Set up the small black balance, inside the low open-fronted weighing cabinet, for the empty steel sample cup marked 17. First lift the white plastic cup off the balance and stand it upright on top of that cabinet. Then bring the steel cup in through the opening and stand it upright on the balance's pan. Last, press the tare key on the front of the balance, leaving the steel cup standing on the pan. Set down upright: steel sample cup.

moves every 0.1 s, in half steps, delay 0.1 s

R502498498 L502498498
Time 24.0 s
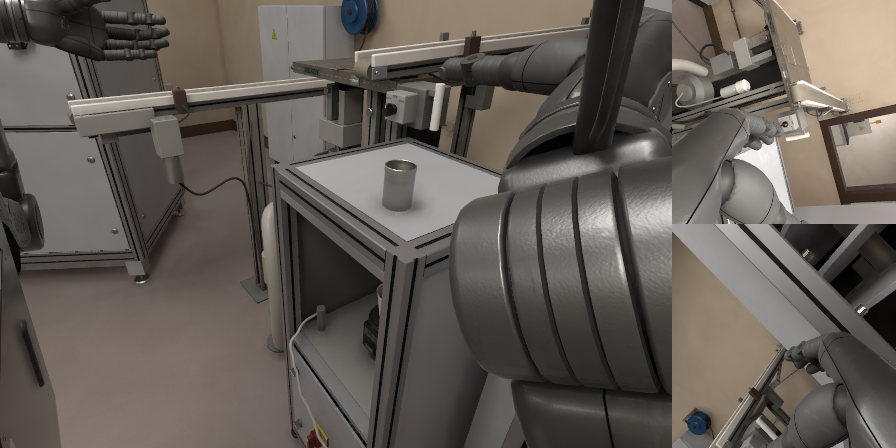C529 R537506327482493598595472515096t515488623i521606624m504606625r487607622l472604602e547587248 L429501405599486500495464407096t515512623i521394624m504394625r487393622l472396602e369576378

L510514499502500504500
L522538500501500508500
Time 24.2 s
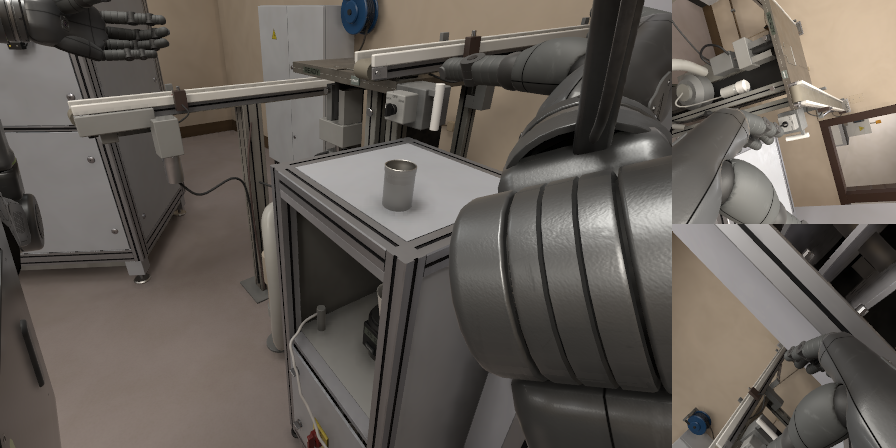C529 R537505327482493598595472515096t515488623i521606624m504606625r487607622l472604602e547586248 L430502405599487500495464407096t515512623i521394624m504394625r487393622l472396602e369577378

R500500498 L534566504503502512500
L542584507502502516500
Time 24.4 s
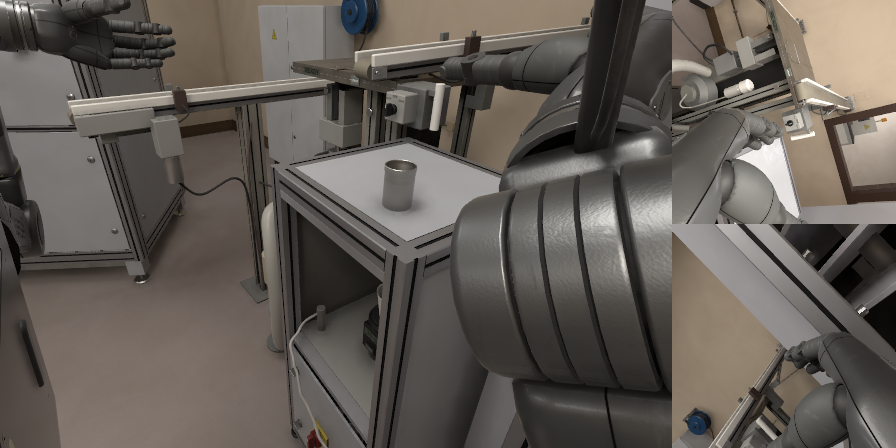C529 R537505327482493598595472515096t515488623i521606624m504606625r487607622l472604602e547586248 L432506405599490500496464407096t515512623i521394624m504394625r487393622l472396602e370579377

L547594509504504519500
L551600510504504521500
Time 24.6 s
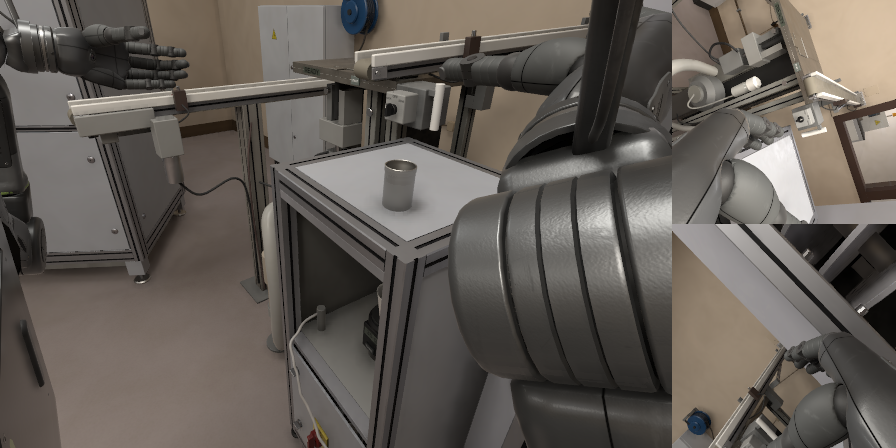C529 R537506327482493598595472515096t515488623i521606624m504606625r487607622l472604602e547586248 L436516406600496499497465406096t515512623i521394624m504394625r487393622l472396602e371584374

L551602510504504521500
L549602507506502521500
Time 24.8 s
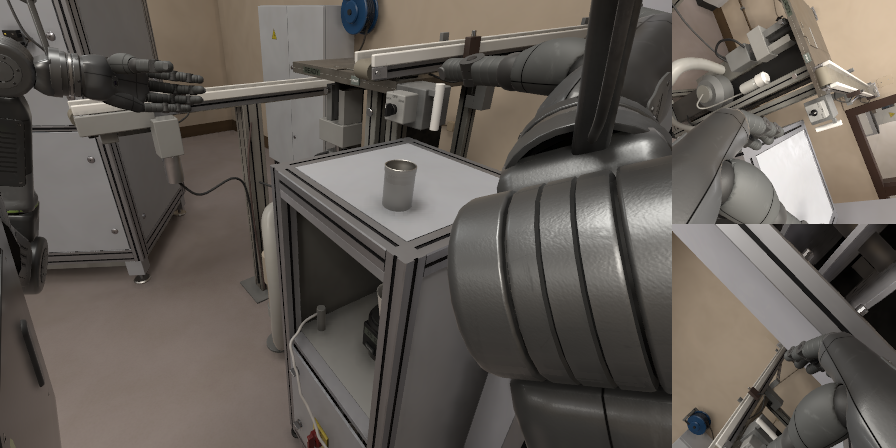C529 R537506327482493598595472515096t515488623i521606624m504606625r487607622l472604602e547586248 L441526407600503497498466406096t515512623i521394624m504394625r487393622l472396602e372590370

L546604505506502521500
L544604501506504521500
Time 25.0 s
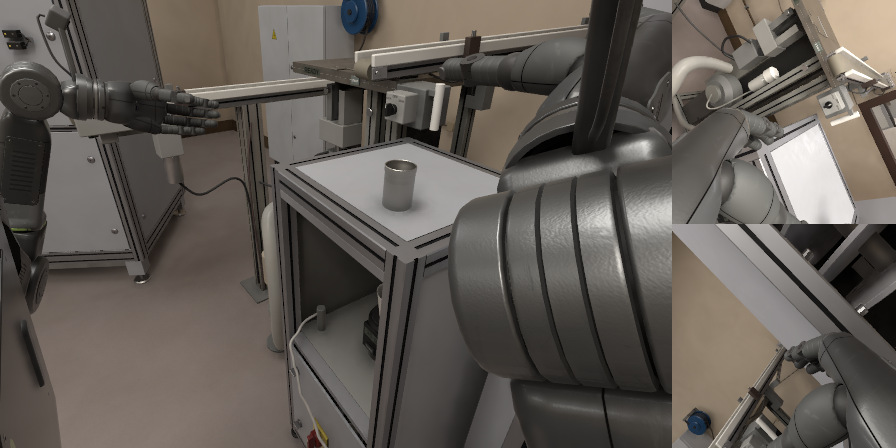C529 R537506327482493598595472515096t515488623i521606624m504606625r487607622l472604602e547586249 L447540408599512496500469405096t515512623i521394624m504394625r487393622l472396602e373597362

L542606499504504521500
L539606494504502521500
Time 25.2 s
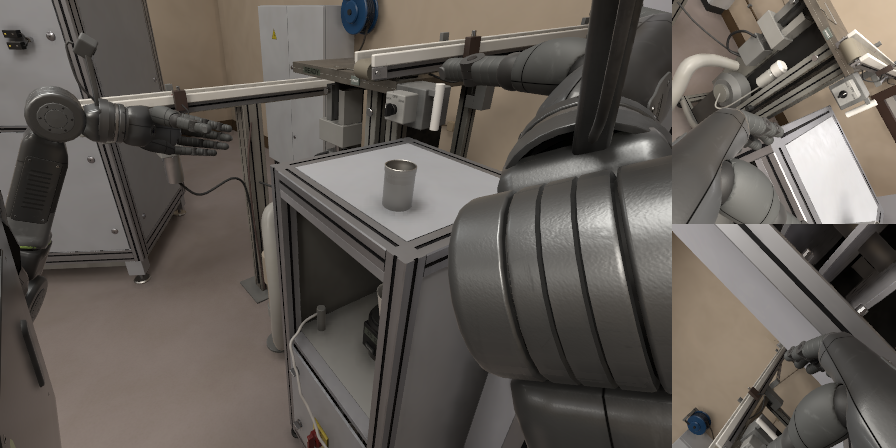C529 R537506327482493598595472515096t515488623i521606624m504606625r487607622l472604602e547586249 L452551409598519495500470405096t515512623i521394624m504394625r487393622l472396602e373601357

L537606490506502521500
L538608486506502519500e494526441
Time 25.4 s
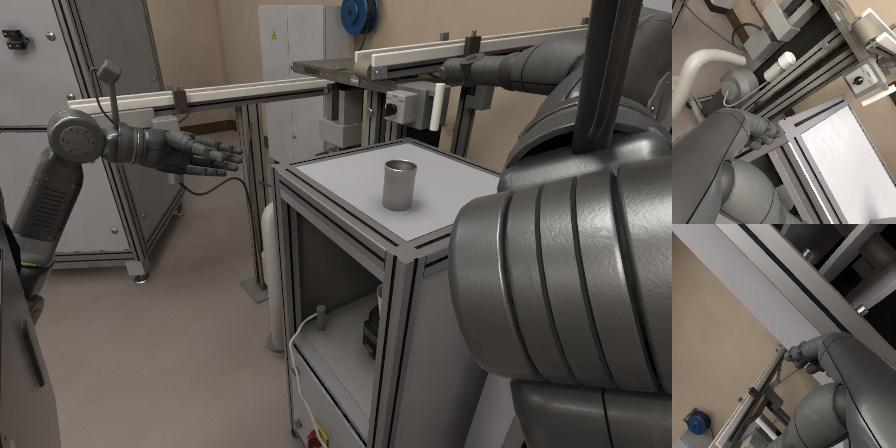C529 R537506327482493598595472515096t515488623i521606624m504606625r487607622l472604602e547586249 L455563408596526494502472404096t515512623i521394624m504394625r487393622l472396602e373604351

L540606482506502519500
L542604480508500519500
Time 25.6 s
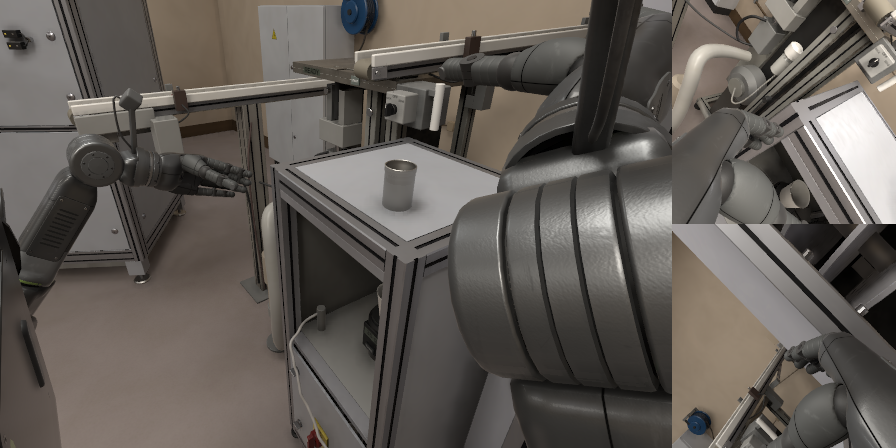C529 R537506327482493598595472515096t515488623i521606624m504606625r487607622l472604602e547586249 L459574406595532494503474404096t515512623i521394624m504394625r487393622l472396602e373607345

L547604479508500517500
L549602477508500517500
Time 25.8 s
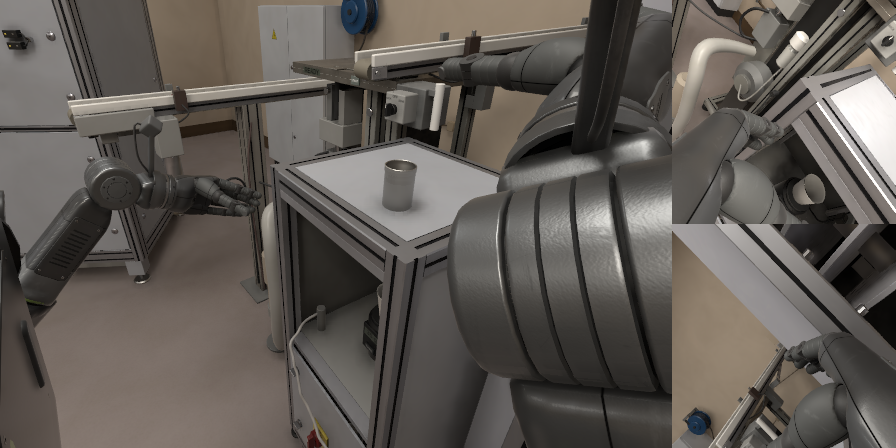C529 R537506327482493598595472515096t515488623i521606624m504606625r487607622l472604602e547586249 L464585405592538495504477403096t515512623i521394624m504394625r487393622l472396602e374610340

L551600477508502515500
L557598478510502515500
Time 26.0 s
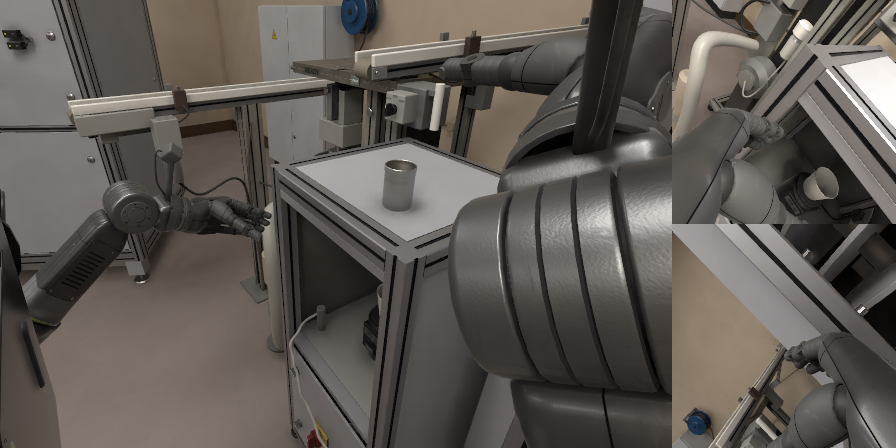C529 R537506327482493598595472515096t515488623i521606624m504606625r487607622l472604602e547586249 L469595403590543496505480402096t515512623i521394624m504394625r487393622l472396602e377612335

L560598482510502515500
L564594487510502515500
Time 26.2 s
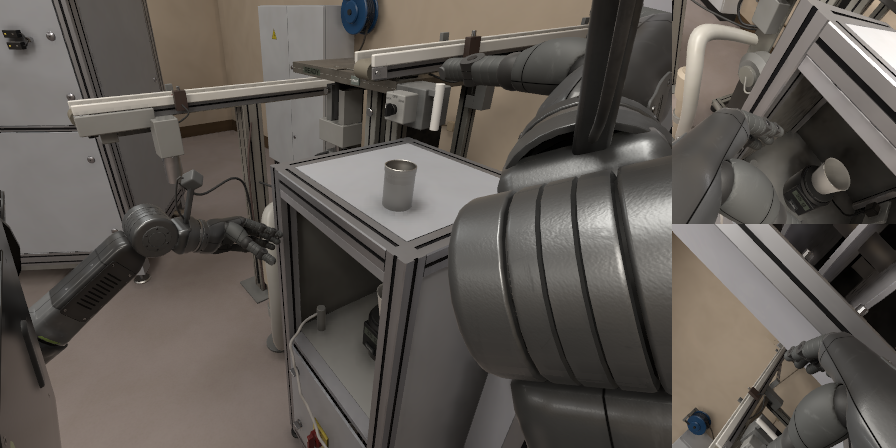C529 R537506327482493598595472515096t515488623i521606624m504606625r487607622l472604602e547586249 L473603401588546496505483402096t515512623i521394624m504394625r487393622l472396602e379614333

L567594493511504513500
L570594500513504513500
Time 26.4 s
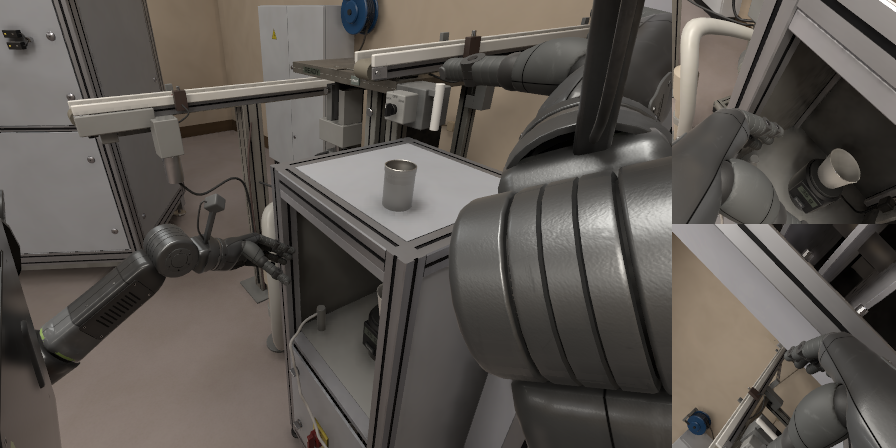C529 R537506327482493598595472515096t515488623i521606624m504606625r487607622l472604602e547586249 L481616400585552497504488401096t515512623i521394624m504394625r487393622l472396602e386617328

L571592512513506513500
L574588522513506513500
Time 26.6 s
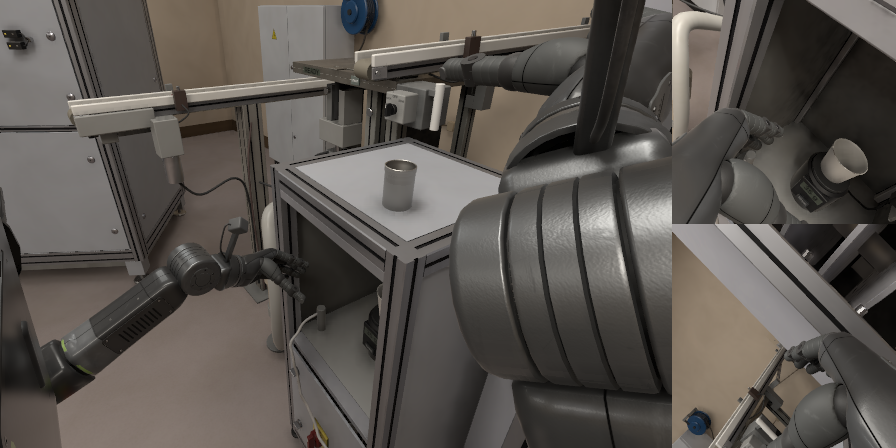C529 R537506327482493598595472515096t515488623i521606624m504606625r487607622l472604602e547586249 L487623401583555498503491400096t515512623i521394624m504394625r487393622l472396602e389618328

L575578536511508513500
L577572547510508515500e569502554
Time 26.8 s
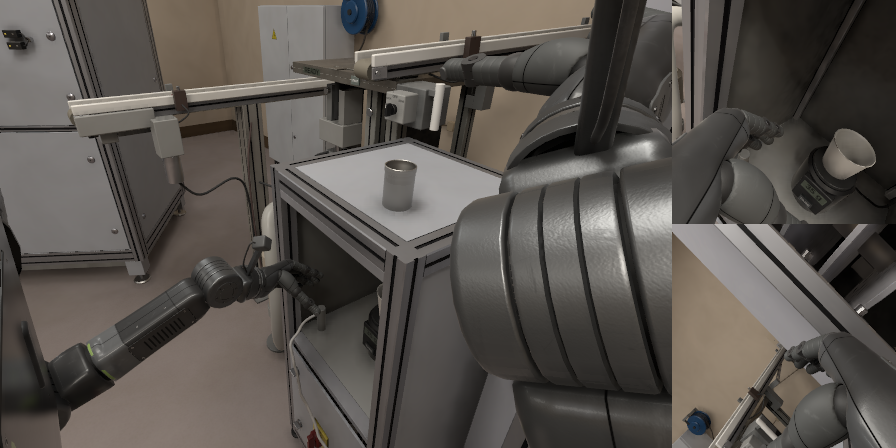C529 R537506327482493598595472515096t515488623i521606624m504606625r487607622l472604602e547586249 L494632403581559498501495400096t515512623i521394624m504394625r487393622l472396602e395620329

L578556557510508519500
L580540561507506525500
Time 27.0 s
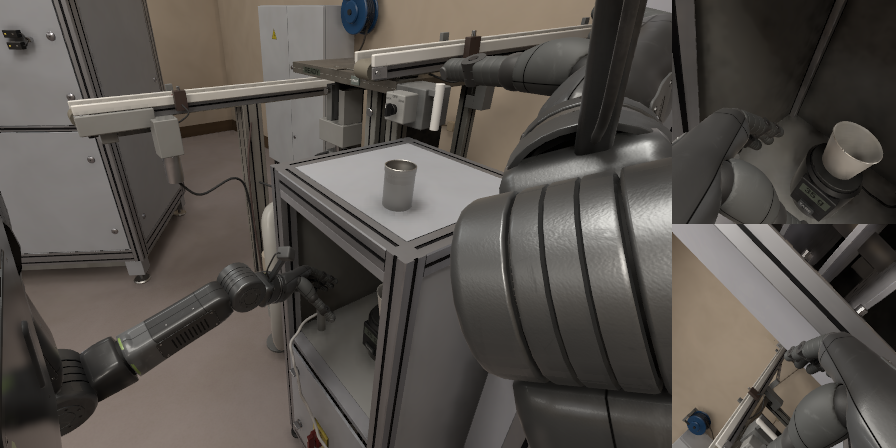C529 R537506327482493598595472515096t515488623i521606624m504606625r487607622l472604602e547586249 L502640408577563497497499400096t515512623i521394624m504394625r487393622l472396602e401620334

L572518556503504526500
L560500545501502526500
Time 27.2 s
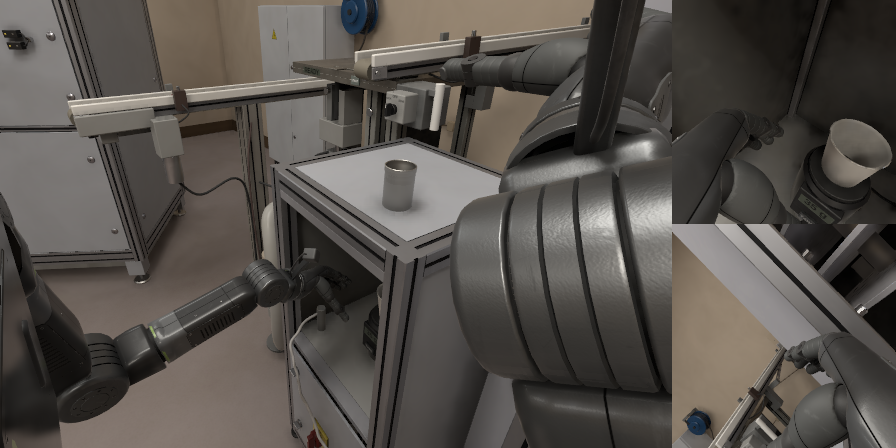C529 R538506327482493598595472515096t515488623i521606624m504606625r487607622l472604602e547586249 L512644416569572496494500400096t515512623i521394624m504394625r487393622l472396602e415618344

L537492528500500518500
L517490512
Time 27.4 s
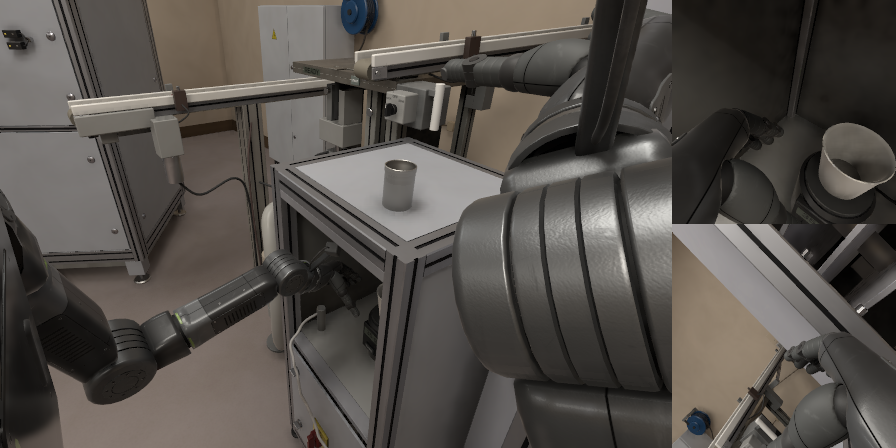C529 R538506327482493598595472515096t515488623i521606624m504606625r487607622l472604602e547586249 L516644418565576496494500400096t515512623i521394624m504394625r487393622l472396602e418617347

L500496500500498502500
hold
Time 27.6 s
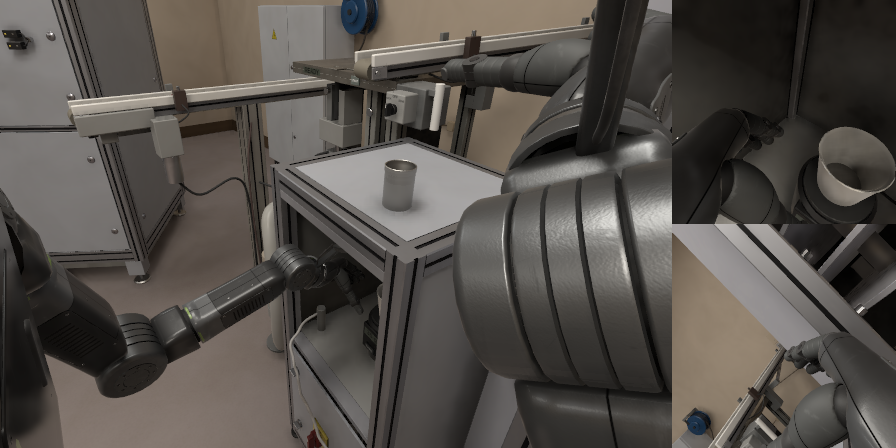C529 R538506327482493598595472515096t515488623i521606624m504606625r487607622l472604602e547586249 L517644419563577496494500400096t515512623i521394624m504394625r487393622l472396602e422616349

L498498500
R500498498 L506498501
